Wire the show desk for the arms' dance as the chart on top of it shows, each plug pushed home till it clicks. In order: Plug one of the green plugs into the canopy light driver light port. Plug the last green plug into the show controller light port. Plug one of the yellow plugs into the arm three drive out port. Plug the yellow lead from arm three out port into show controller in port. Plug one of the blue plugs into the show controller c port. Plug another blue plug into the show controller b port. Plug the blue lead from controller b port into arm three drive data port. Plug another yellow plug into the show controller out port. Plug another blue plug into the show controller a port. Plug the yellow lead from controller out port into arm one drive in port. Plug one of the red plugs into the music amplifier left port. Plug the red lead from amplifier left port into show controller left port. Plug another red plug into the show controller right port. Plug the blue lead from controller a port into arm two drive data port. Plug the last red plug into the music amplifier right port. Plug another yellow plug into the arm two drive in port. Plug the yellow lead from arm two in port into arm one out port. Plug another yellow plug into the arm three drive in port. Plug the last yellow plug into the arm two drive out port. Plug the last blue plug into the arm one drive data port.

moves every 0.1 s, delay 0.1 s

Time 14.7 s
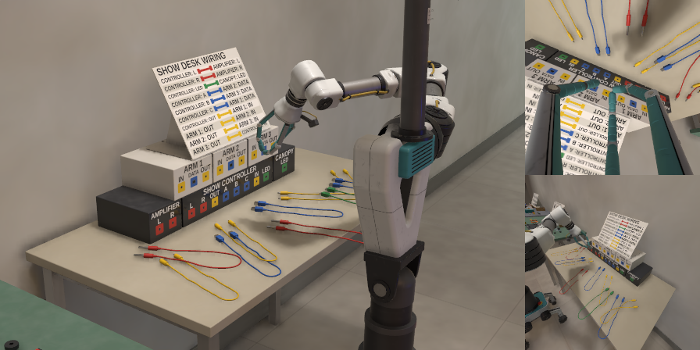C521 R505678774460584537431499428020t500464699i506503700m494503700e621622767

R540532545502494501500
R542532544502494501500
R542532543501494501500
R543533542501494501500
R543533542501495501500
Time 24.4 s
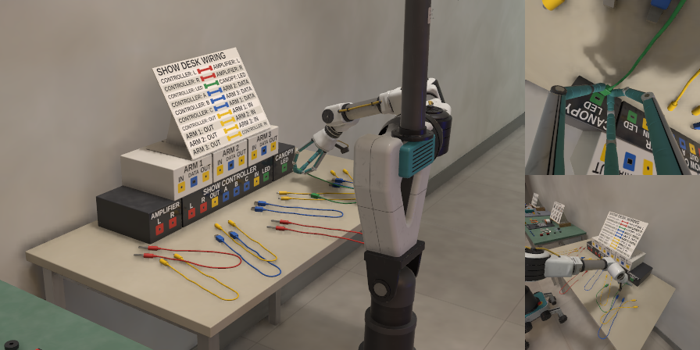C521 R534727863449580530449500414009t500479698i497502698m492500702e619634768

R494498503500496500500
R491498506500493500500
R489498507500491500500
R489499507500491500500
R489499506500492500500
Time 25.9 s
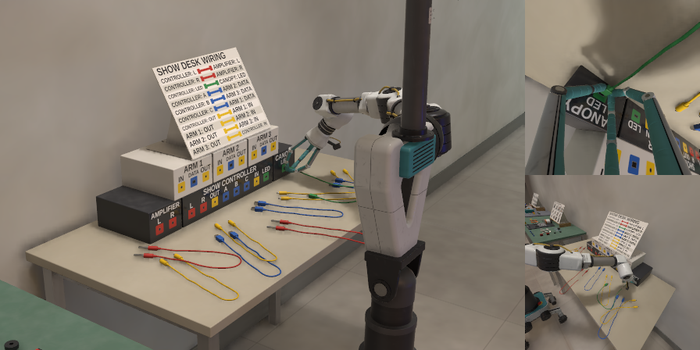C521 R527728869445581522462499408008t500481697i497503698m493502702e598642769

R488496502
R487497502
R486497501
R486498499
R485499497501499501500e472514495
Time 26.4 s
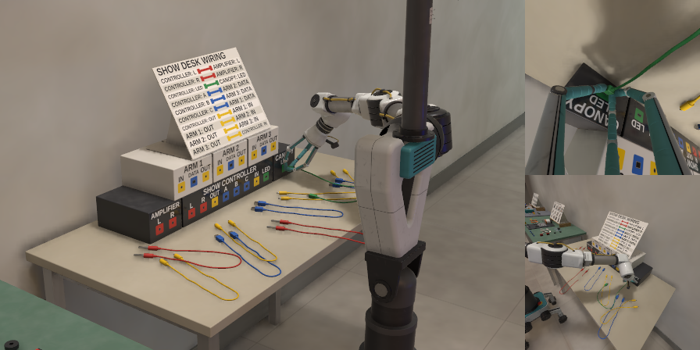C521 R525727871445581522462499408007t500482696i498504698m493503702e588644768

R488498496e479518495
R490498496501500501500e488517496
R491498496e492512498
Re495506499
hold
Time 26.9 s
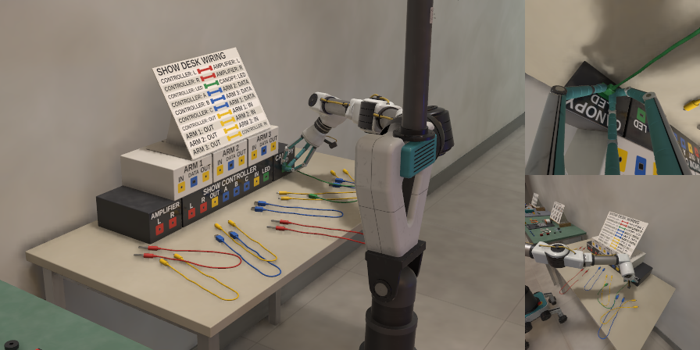C521 R524727871445581522462499408007t500482696i499504698m494503702e584649767

hold
R493497495e512504503
R495498493e527506504
R497498492e533507504
R499498491e526506502
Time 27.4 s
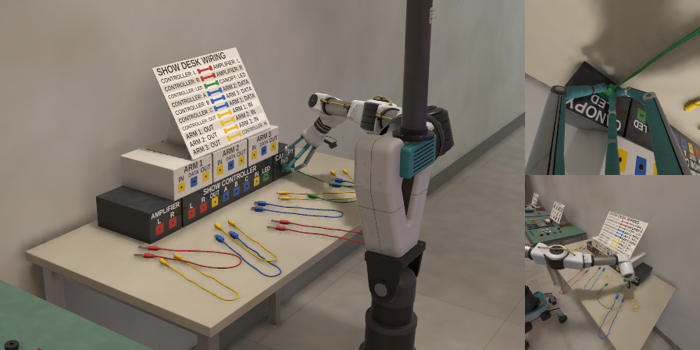C521 R524727871445581523461500408007t500481696i499504698m494503702e592650768

Re511505500
hold
hold
hold
Rt500496499i496494497m516494492
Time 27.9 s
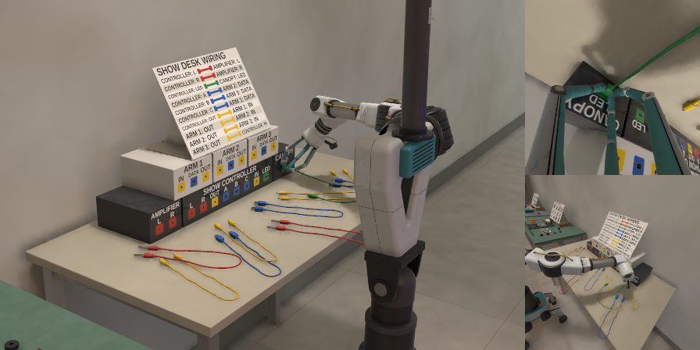C521 R524728871445580523461500408007t500480697i498502698m493501702e597651768

Rt500489500i508501502m502502498
Rt500488500
R500497495t500486500
Rt500493501
R502496495500500500500t500499502
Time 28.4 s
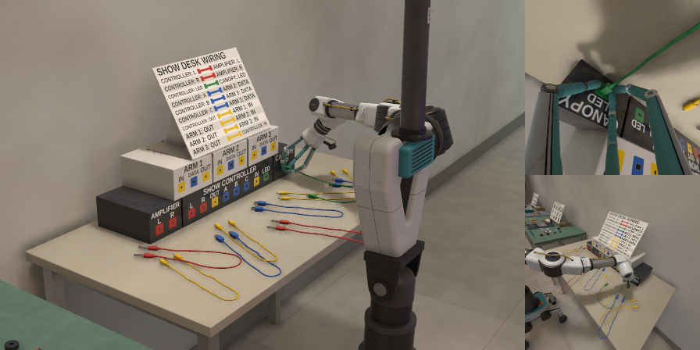C521 R523728870444580523462500408019t500465697i506503700m494503700e597651768

Rt500503503
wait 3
Rt500500499
hold
Rt500500499
hold
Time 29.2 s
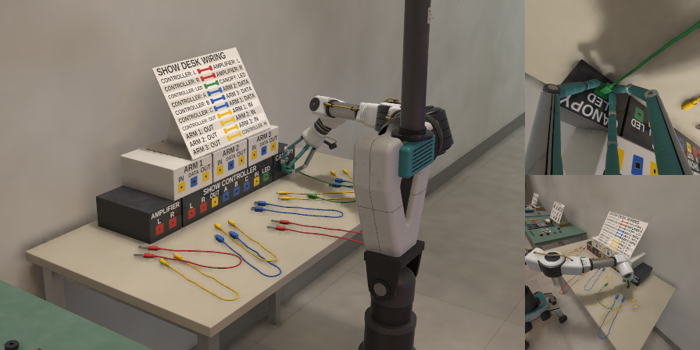C521 R523727870444580522462499408019t500465700i506503700m494503700e597651768

Rt500500501
hold
R501497495
Rt500499500
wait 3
R506492492
R511487487
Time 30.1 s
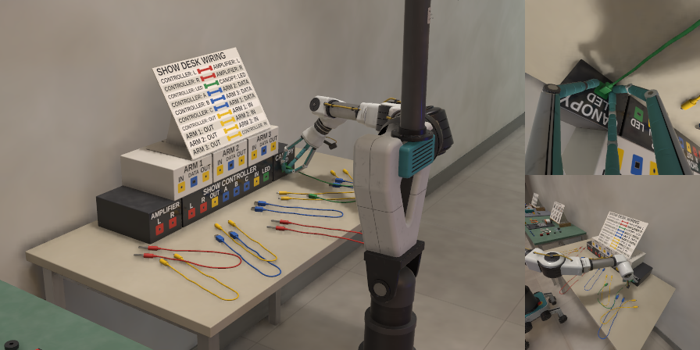C521 R523727869444580522462499408020t500464700i506503700m494503700e599651768

R518481479
R522478470
R524479457500499500500
R525484445500498500500
R525489436500497500500
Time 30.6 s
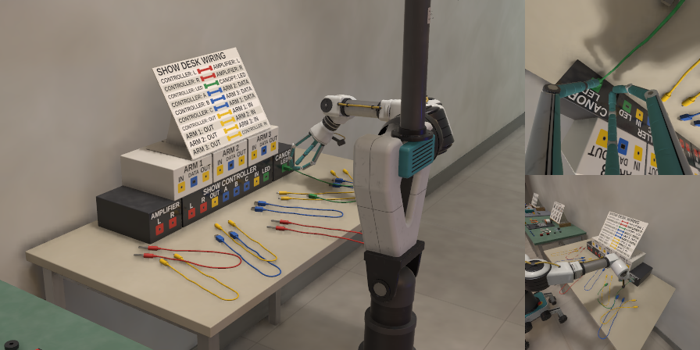C521 R532720857445580523462500408020t500464700i506503700m494503700e626646766

R524495432499497500500
R522501432499497500500
R521506434499497500500
R519510441
R517511449499498500500
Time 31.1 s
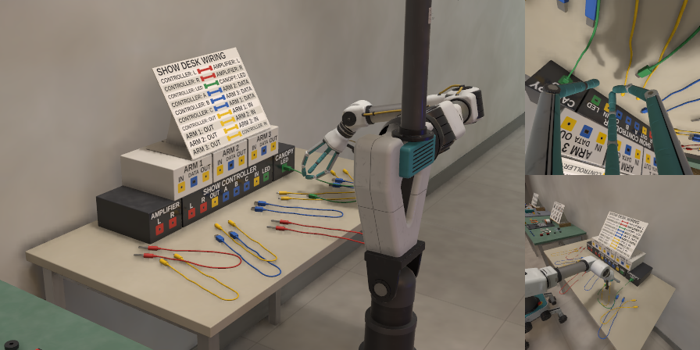C521 R541721831445580521465501406020t500464700i506503700m494503700e649636757

R513510460499498500500
R510508469
R506504480
hold
hold
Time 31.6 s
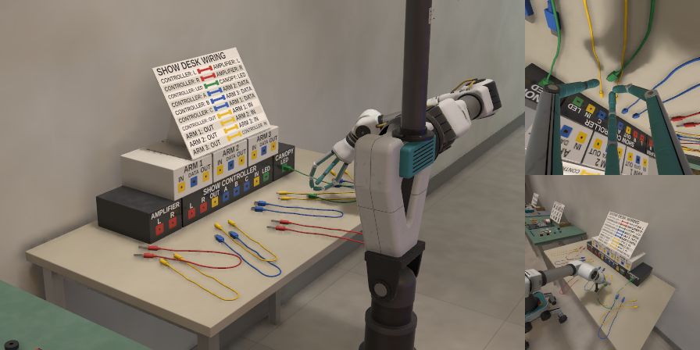C521 R546724820444581520466500406020t500464700i506503700m494503700e655631753

hold
hold
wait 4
R499499500
R499500500
hold
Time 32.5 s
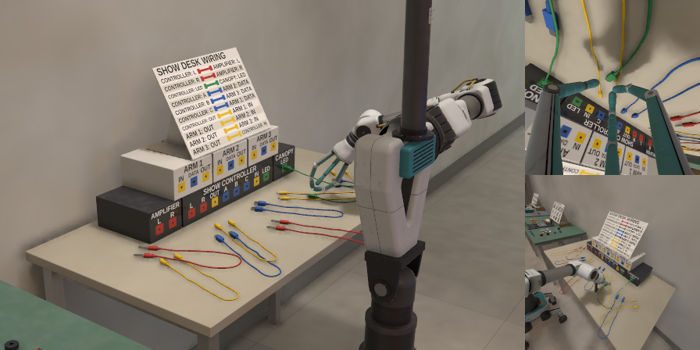C521 R546725820444581520467500406020t500464700i506503700m494503700e655631754

hold
hold
R500499499500501499500
R499505498500507499500
R497510497500513499500
R497516495500517500500
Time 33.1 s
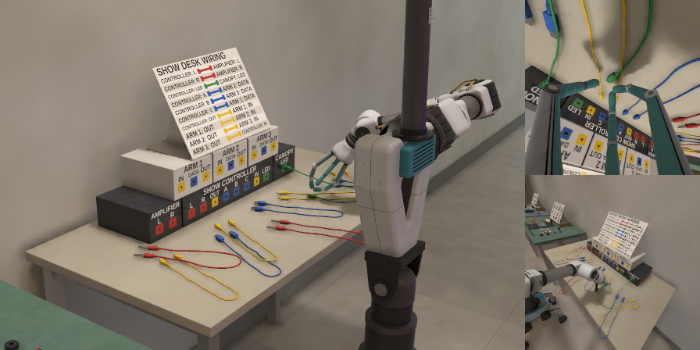C521 R545726821446581521463500407020t500464700i506503700m494503700e654632754

R497517495501517500500
R498515496501512501500
R499513497
R501508500
R503504503
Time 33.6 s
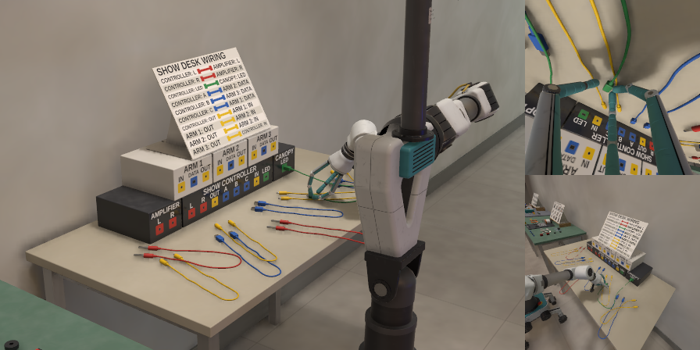C521 R545733820450581531447500415020t500464700i506503700m494503700e653634755

R505502505
R505502505
R504504503i501499500m501500499
R502506501
R501506500
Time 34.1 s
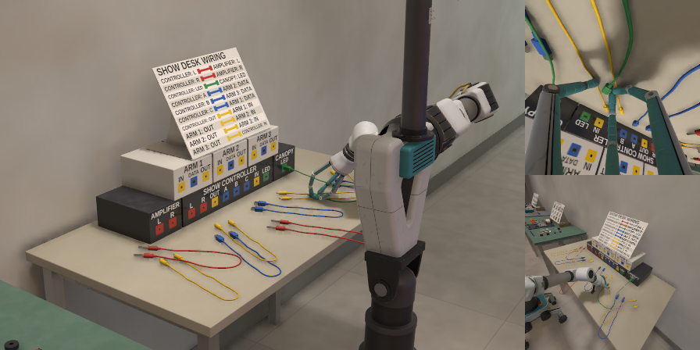C521 R546734822450581531447500415020t500464700i503505698m493504700e653634755

hold
hold
hold
R500503499
Rt500503500i503498502m505499499
Rt500505500i501497502m506498499
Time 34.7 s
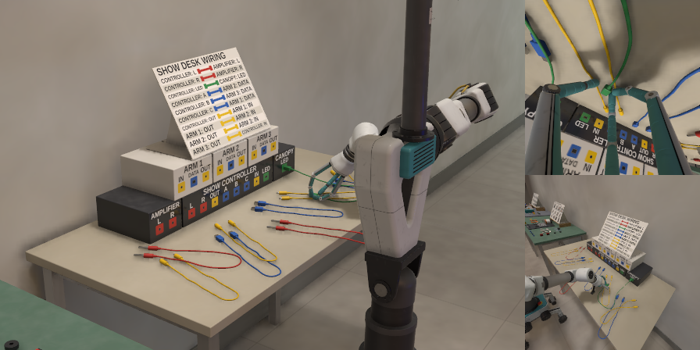C521 R546734822450581531447500415020t500464700i501505697m492504700e652635755

Rt500505500i501497502
Rt500505500i501496502m507498499
Rt500505500i500496502m508498499
Rt500505500i499496501m509497498
Rt500505500m510497498
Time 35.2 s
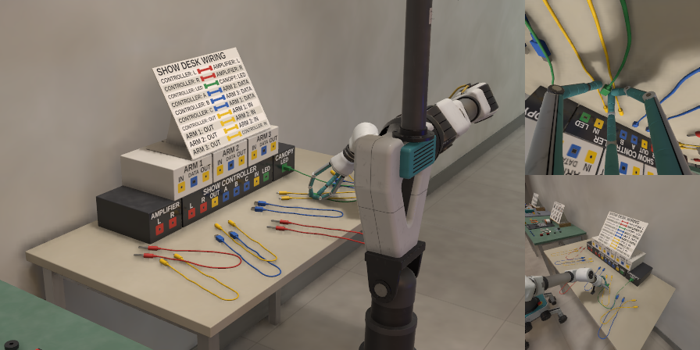C521 R546734822450581531447500415013t500473700i499503699m491502702e652635755

Rt500505500
Rt500502500i500497500m509499497
Rt500513496i487489493m523491489
Rt500524491i474482484m537483480
Rt500531488i465477477m545478473
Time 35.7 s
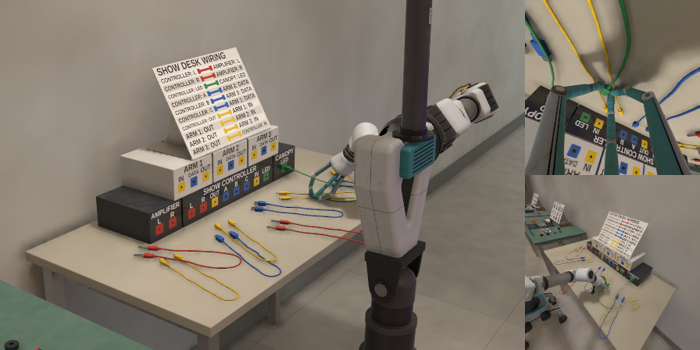C521 R546734822450581531447500415009t500477699i498502698m492501702e652635755

hold
Rt500528490
Ri468477479
R500499498
R500496498
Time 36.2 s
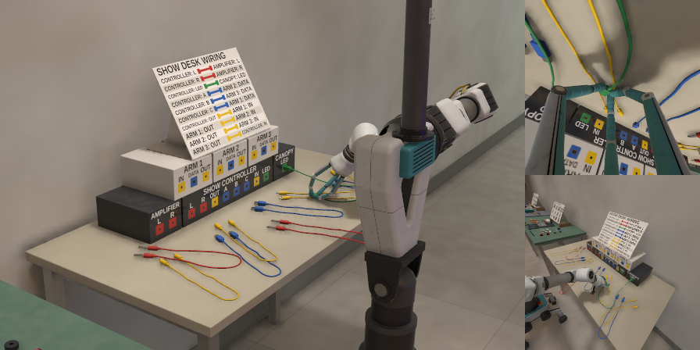C521 R546734823450581532447500415009t500479698i497502698m492500702e652635755

R500493498
R500490498t500524492i471479482m541481477
Rt500519494i477483487m535484482
hold
hold
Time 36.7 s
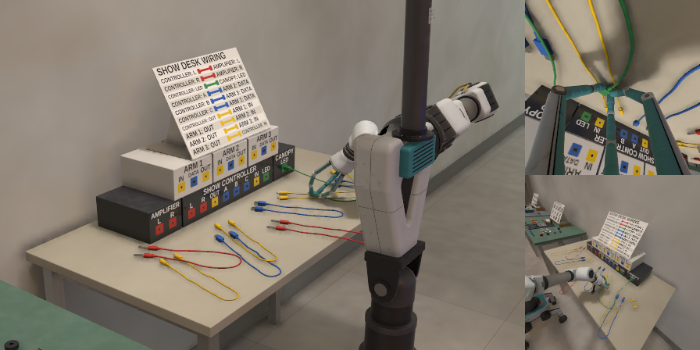C521 R546732823450581531447500415009t500479698i497502698m491501702e653634755

hold
R500491498
R498484499
R489480505
R478482511
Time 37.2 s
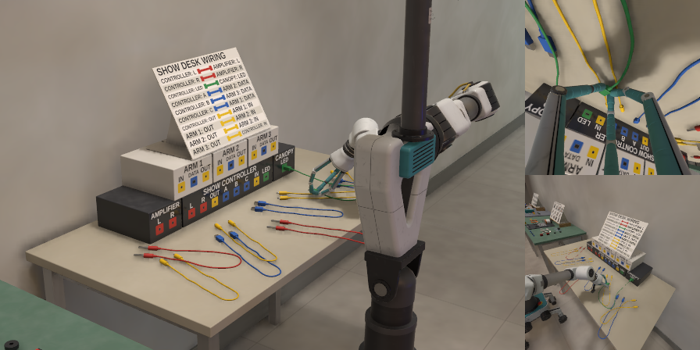C521 R546729823450581531447500415009t500479698i497502698m491501702e653633755

R466487518
R457492524
R453495526500499500500e458525520
R453497526
R458499523
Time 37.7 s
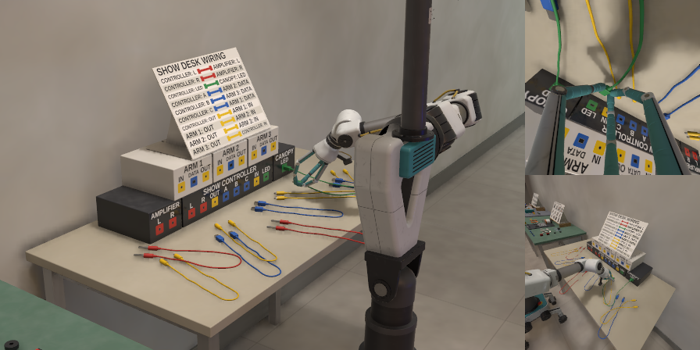C521 R529726832450581530448500415009t500479698i497502698m491501702e640642761

R464501519
R474503515501500500500
R480502512
R489501507
hold
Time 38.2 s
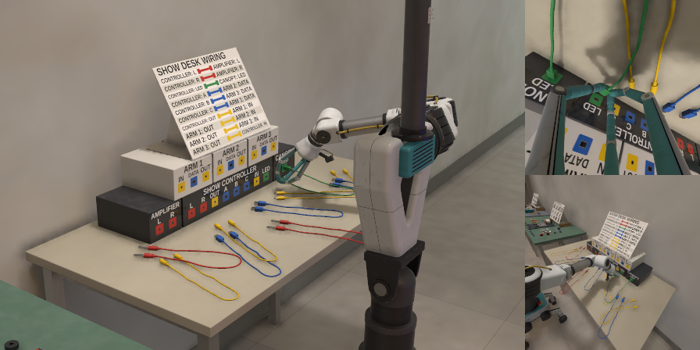C521 R518727839450581530448500414009t500479698i497502698m491501702e628648765

hold
hold
hold
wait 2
R498499501500498501500
R495499503500496501500
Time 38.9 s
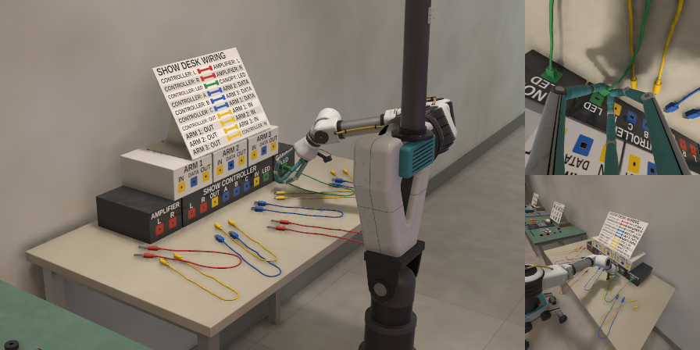C521 R517727840449581530449500414009t500479698i497502698m491501702e627648765

R491499507500493501500
R490498508500491500500
R489498508500490500500
R490499506500491500500
R492499505
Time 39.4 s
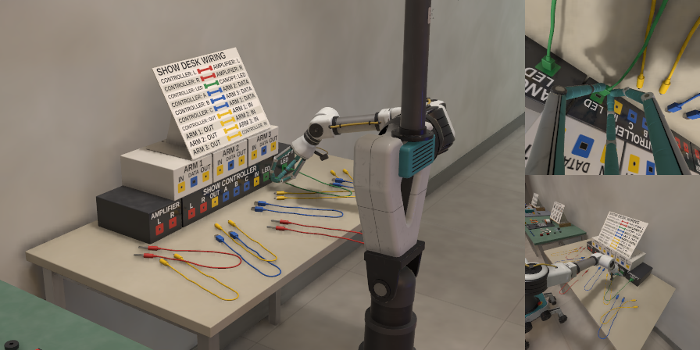C521 R513728843446580525458499409009t500479698i497502698m491501702e623649766

R493498504500497500500
R494497503
R495498502
R495498501
R495498502t500520494i475482485m537483481
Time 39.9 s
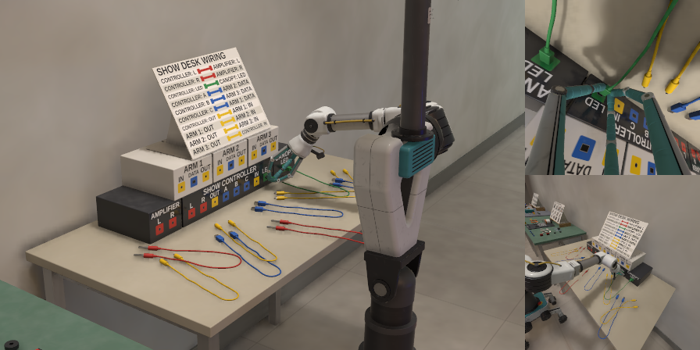C521 R511728844445581522462499408009t500479698i497502698m492501702e618650767

R493498502t500523492i472480482m540481477
R492498503t500526491i468478479m543479474
R491498504t500527490i467477478m544478473
R490498504
R488498504m544477473
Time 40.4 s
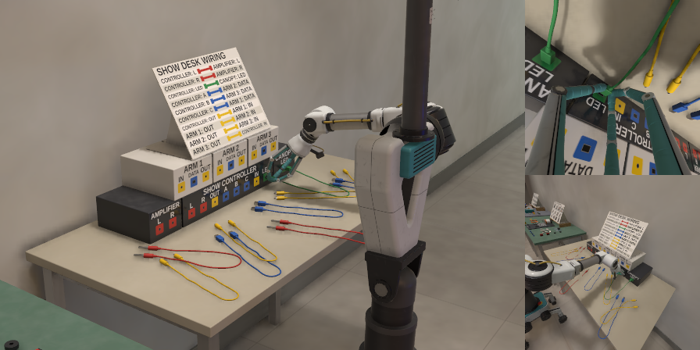C521 R511728845446581522461499408008t500481697i498504698m493502702e616651767

R487498504
R486498505
R484498505
R484498506
R489500503t500524492
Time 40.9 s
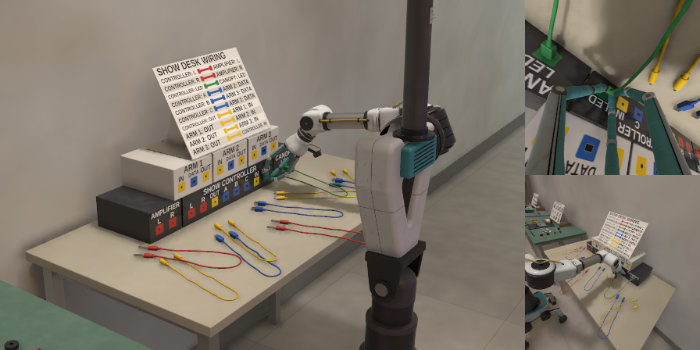C521 R507727847445581522461499408006t500482696i498503698m493501702e612651767

hold
hold
hold
hold
hold
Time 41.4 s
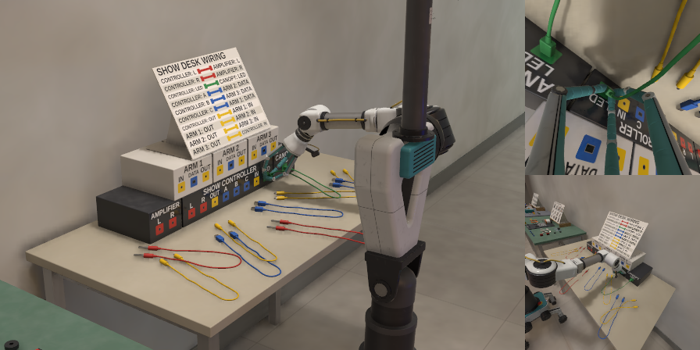C521 R507727847445581522461499408005t500482696i498503698m494502702e611652767

R494500500
hold
R496499499
R497499498
R499499497
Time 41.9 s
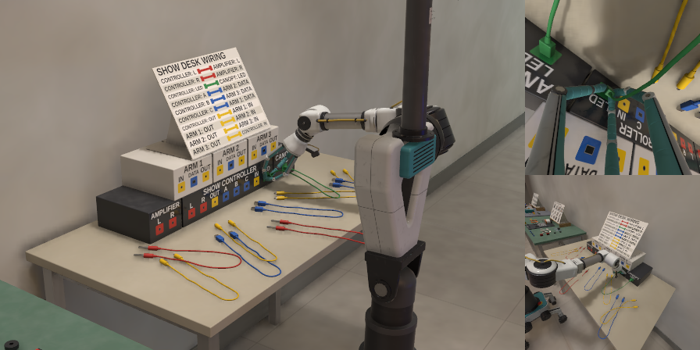C521 R507728847445581522461499408006t500481697i498503698m494502702e612652767

R501498496
R501498495t500526491
hold
hold
hold
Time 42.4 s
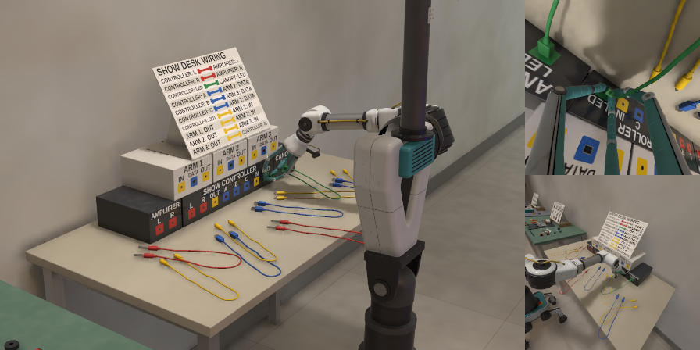C521 R507728846445581522461499408007t500481697i498503698m493502702e613651767

Rt500521494i472479483m538480478
Rt500517495i476482486m533483482
R501498498t500518495
R504498495
R509498492
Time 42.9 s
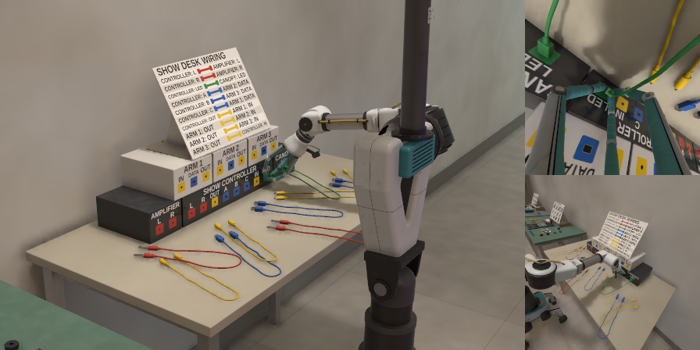C521 R507728846445580522461499408008t500479698i498503698m493501702e614651767

R514498489
R519499487500501500500
R523499488500502500500
R528499490500503500500
R532500495500504500500
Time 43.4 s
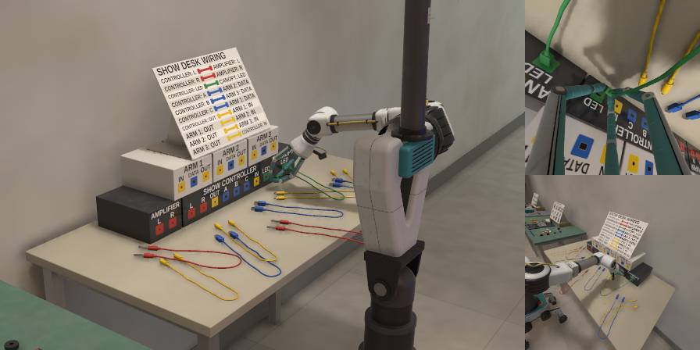C521 R513728843445580523460499408008t500479698i498503698m493501702e621650766

R534500499500505500500
R535500502500506500500
R534501503500505499500
R531502502500504499500
R526506500500503499500
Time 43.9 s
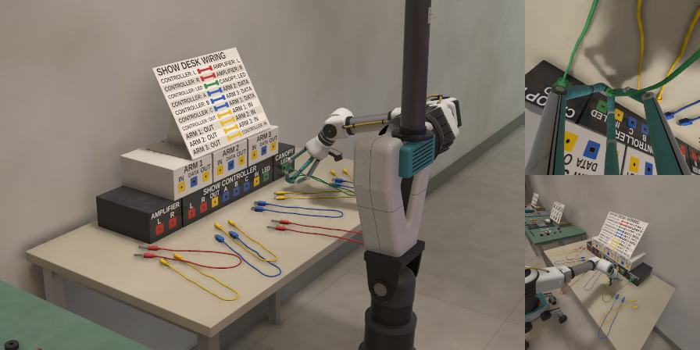C521 R527728844447581527454500411008t500479698i498503698m493501702e632646764

R519510498
R513512497
R508511496
R504508496
R502504497
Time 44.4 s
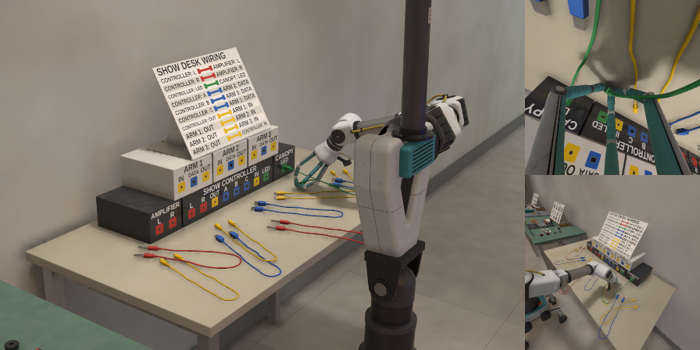C521 R534733843448581528452500412008t500479698i498503698m493501702e636645762

hold
hold
hold
Rt500488500i508501501m502502497
hold
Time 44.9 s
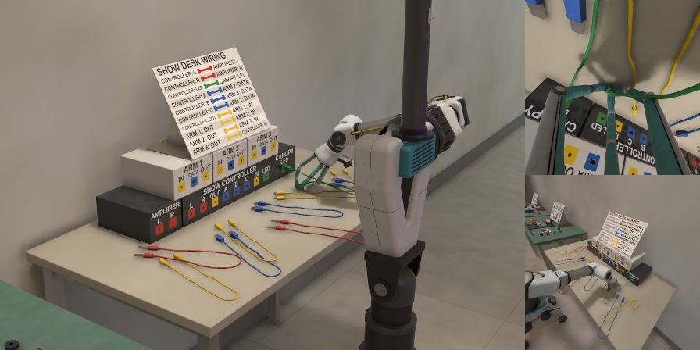C521 R535734843448581528452500412008t500479698i498503698m493501702e636645762

Rt500488500m502503498
Rt500492500i503501501
Rt500499501i505502503
Rt500503500i506502503
Rt500504500i508503504
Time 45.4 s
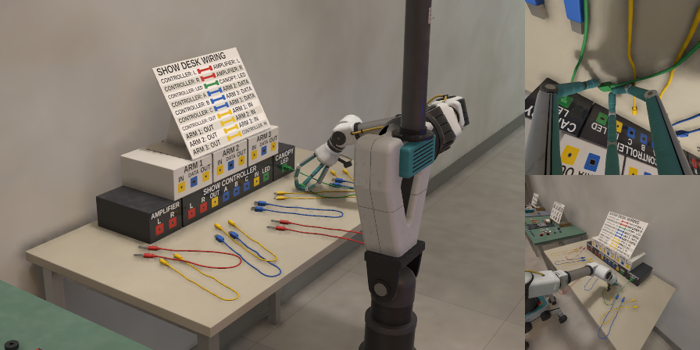C521 R535734843448581528452500412018t500466698i504503699m493503700e636645762

Ri509503504
Ri509503503
Ri510504502
hold
Ri510504502
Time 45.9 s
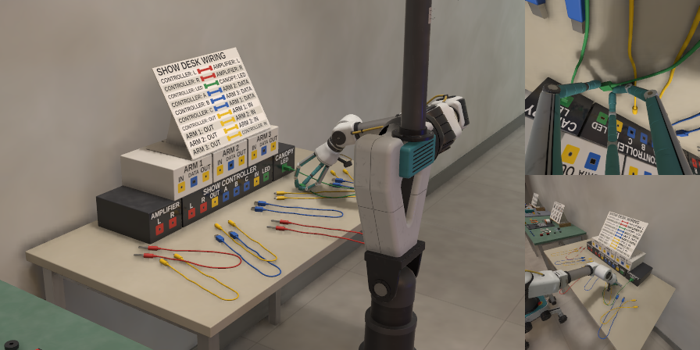C521 R535734843448581528452500412018t500468698i506503699m494504700e636645762

Ri510504502
hold
R500499498i508504503
R500496498i507503504
R500494497500503500500i505502504
R499494497500509500500i503501503
R499496496500515500500i500499501
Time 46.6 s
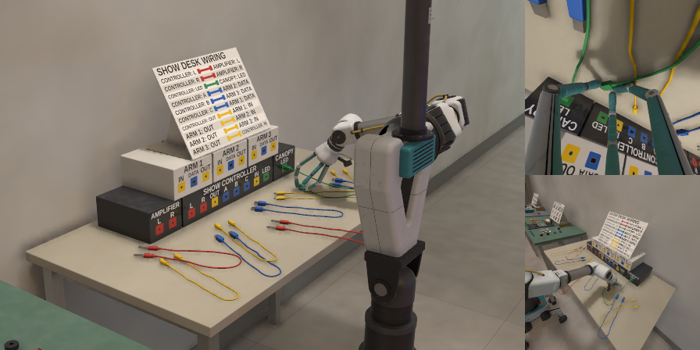C521 R535733843449581529450500413020t500468698i509505701m494504700e637645762

R498498496500519500500i497497498
R497499496500522500500i495497497e497502501
R497499497501523500500i497499498
R496499497501523501500t500499501
R497500497501523501500t500498501i500501500
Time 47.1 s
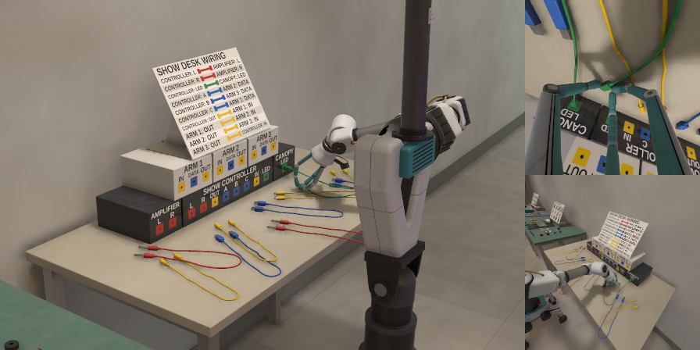C521 R535733843458581540431500428017t500468698i506502700m494504700e636646762

R498501497500522501500t500498501
R498501497500520500500t500498501
R498502498501515500500
R499505498501509500500
R500505499
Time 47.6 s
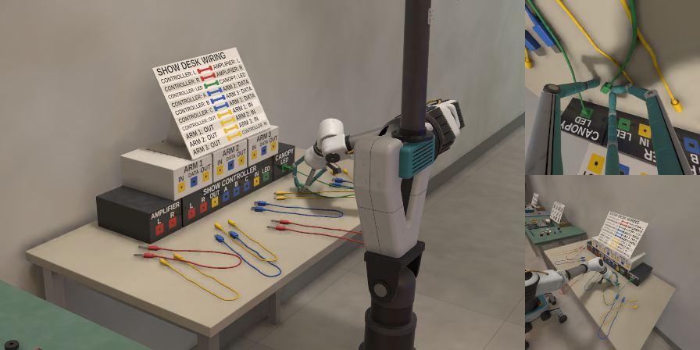C521 R534734844472581552412500452019t500465700i505503699m494504700e632650763

hold
Ri504501502
R500503499t500500499i506502502
Ri508502503
Ri511503503
Rt500502500i500499501m504498499
Rt500504500i499499501m505497499
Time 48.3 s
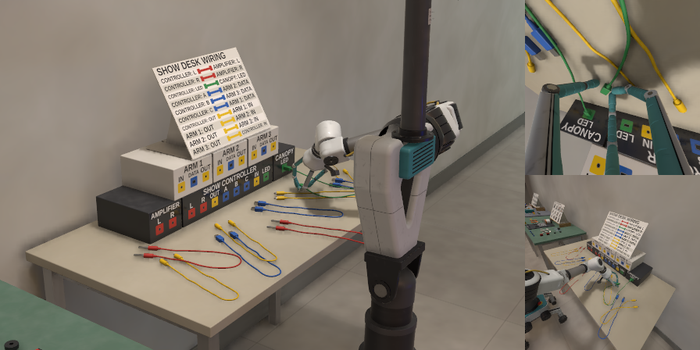C521 R534734844473580553411500454018t500465699i503502698m493503700e632650763

hold
Rt500504501
Rt500504501
Rt500504501
Rt500505500m505499499
R500503498t500506500
Rt500506500
Rt500506500
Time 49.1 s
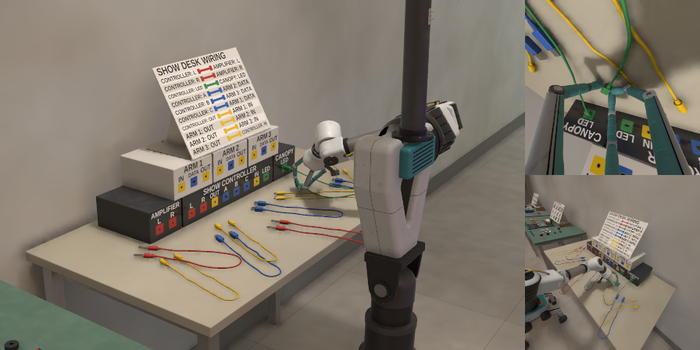C521 R534734844473580553411500455012t500474700i502502699m493502701e632650763

Rt500506499
Rt500507498i494496497m511495496
Rt500517494i480488489m524487488
R500503498t500527490i468481481m537480479
R500502498t500530489i465479478m540479476
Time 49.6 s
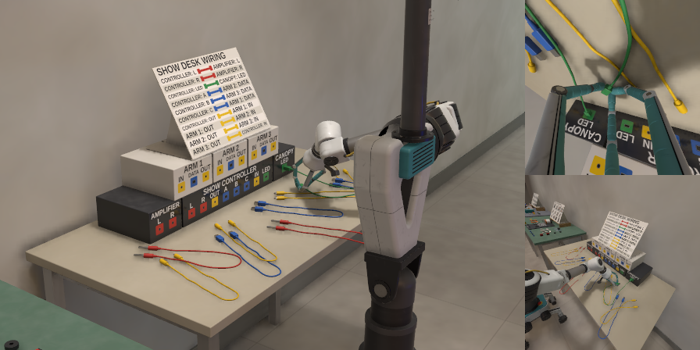C521 R535734844473580553411500455007t500478698i501502698m494502700e632650763

R500497498
R499491498499499500500t500528490
R498482497499496500500
R496475496500493500500t500520494i474484486m531484483
R493476494500488500500t500519494i476485487m529485484
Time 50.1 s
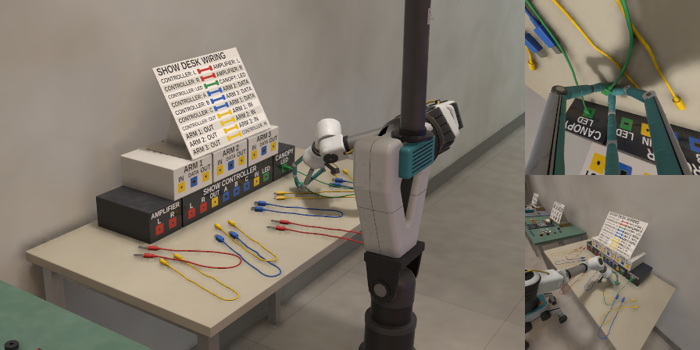C521 R534732844472581552412500453006t500479698i501502698m494502700e632649763

R489482492500483501500
R485489490500480501500
R483494489500478501500
R482496490500478501500
R482498492500478500500
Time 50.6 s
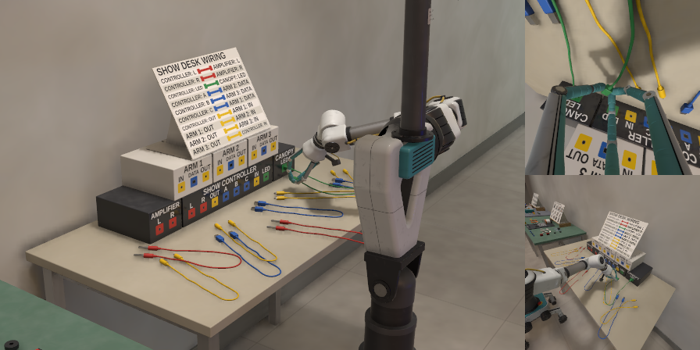C521 R527726840458581542428499430007t500479698i501502698m494502700e635646763

R480499495500479500500
R479501498500480500500
R480501502500485501500
R484501505
R490500504
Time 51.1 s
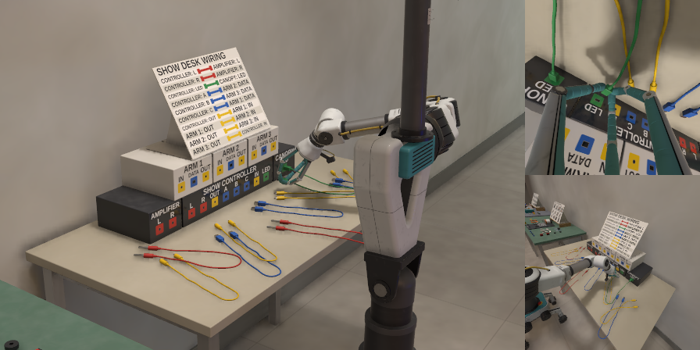C521 R519727839449580530448499415007t500479698i501502698m494502700e629647764

R495499501501499500500
hold
R500498498
hold
hold
hold
